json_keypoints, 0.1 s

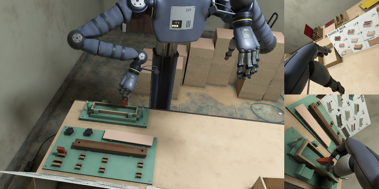R 315 -305 119, -4 -36 -93, 95 -29 7, 3, tips 15 33 124, 16 57 125, 6 45 63, -10 43 56, -22 42 51. L 576 61 463, 0 0 -100, -100 0 0, 96, tips 15 12 123, 21 -106 124, 4 -106 125, -13 -107 122, -28 -104 102. Base. Camera 1207 -367 902, -75 13 -65, 14 99 3
{"right": {"points": [320.3, -262.4, 231.3, 304.1, -301.7, 118.4, 326.5, -308.6, 120.0], "thumb": [15.2, 32.6, 124.1], "index": [16.0, 56.9, 125.2], "middle": [6.5, 45.2, 62.8], "ring": [-9.7, 42.5, 56.0], "little": [-21.7, 41.8, 50.5]}, "left": {"points": [576.0, 61.3, 583.4, 517.9, 61.3, 463.5, 633.9, 61.4, 463.3], "thumb": [15.1, 12.0, 123.1], "index": [21.1, -105.7, 124.2], "middle": [4.0, -106.2, 125.3], "ring": [-12.5, -106.9, 121.5], "little": [-28.1, -104.4, 102.2]}, "base": [0.0, 0.0, 0.000]}

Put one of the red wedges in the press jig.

{"right": {"points": [310.3, -254.7, 226.1, 295.4, -294.5, 113.4, 314.4, -300.4, 114.8], "thumb": [16.0, 40.9, 121.8], "index": [16.9, 49.0, 122.6], "middle": [6.4, 45.0, 63.1], "ring": [-9.9, 42.7, 55.9], "little": [-21.3, 41.9, 50.4]}, "base": [0.0, -0.1, 0.000]}
